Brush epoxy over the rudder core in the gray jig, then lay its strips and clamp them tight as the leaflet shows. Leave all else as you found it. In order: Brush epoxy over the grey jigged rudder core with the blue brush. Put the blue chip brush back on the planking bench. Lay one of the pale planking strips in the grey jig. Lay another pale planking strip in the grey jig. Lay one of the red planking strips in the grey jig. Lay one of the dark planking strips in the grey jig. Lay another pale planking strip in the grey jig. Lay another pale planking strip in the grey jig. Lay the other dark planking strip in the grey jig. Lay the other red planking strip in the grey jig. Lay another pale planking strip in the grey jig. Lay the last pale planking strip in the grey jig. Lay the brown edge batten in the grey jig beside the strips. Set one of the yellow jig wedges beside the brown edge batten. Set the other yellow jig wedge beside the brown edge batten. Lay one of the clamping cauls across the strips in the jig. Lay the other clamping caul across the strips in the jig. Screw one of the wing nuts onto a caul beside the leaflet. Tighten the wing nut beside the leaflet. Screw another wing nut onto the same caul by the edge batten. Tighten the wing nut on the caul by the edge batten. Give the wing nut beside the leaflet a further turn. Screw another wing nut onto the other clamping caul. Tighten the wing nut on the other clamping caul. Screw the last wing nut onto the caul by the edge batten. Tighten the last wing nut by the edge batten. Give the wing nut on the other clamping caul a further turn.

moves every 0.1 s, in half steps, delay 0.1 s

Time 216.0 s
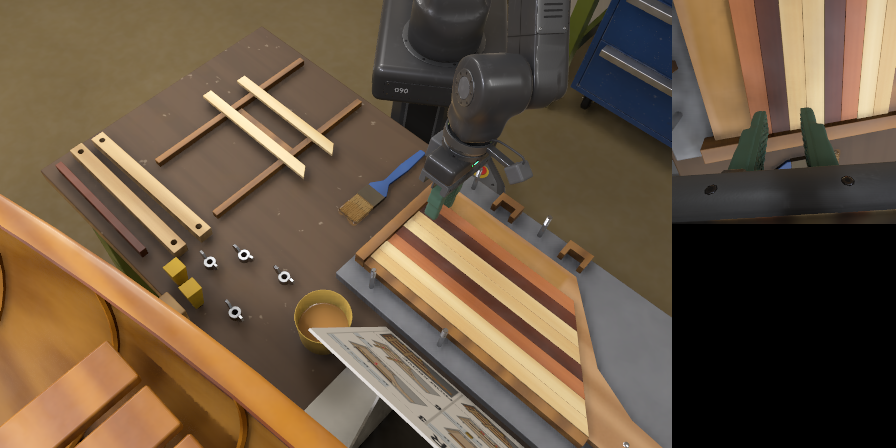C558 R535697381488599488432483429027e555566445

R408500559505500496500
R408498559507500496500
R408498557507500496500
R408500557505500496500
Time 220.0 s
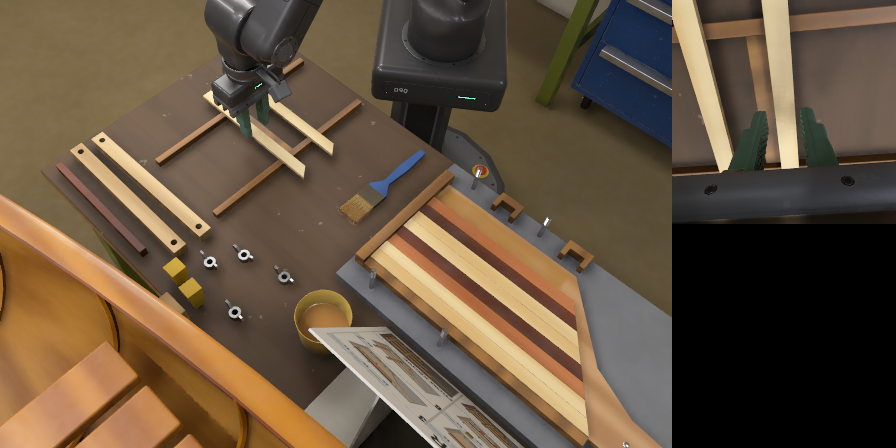C558 R466705424500600500431500427027e515572450

hold
hold
hold
hold
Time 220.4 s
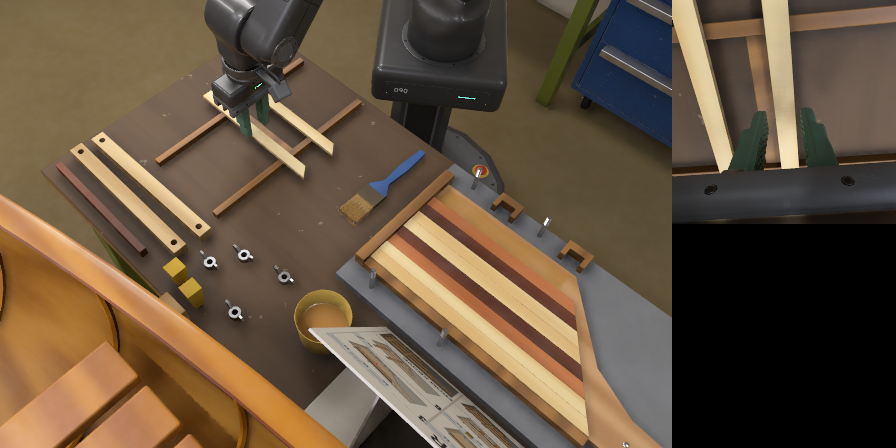C558 R466705424500600500431500427027e515572450

hold
hold
hold
hold
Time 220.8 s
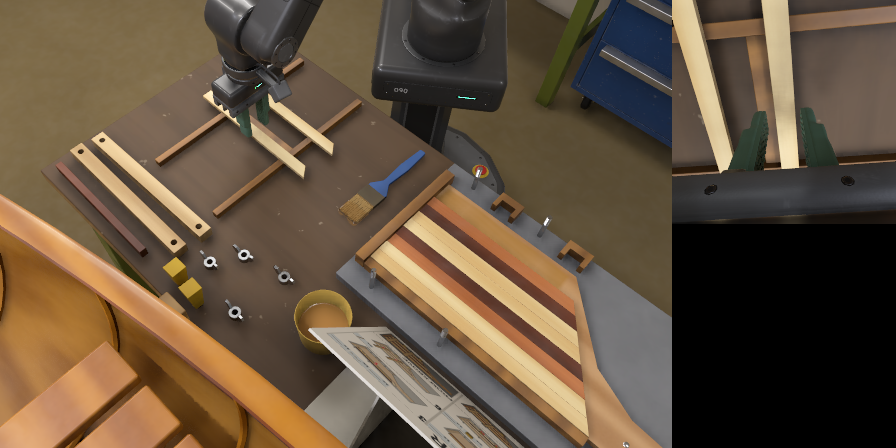C558 R466705424500600500431500427027e515572450

hold
hold
hold
hold
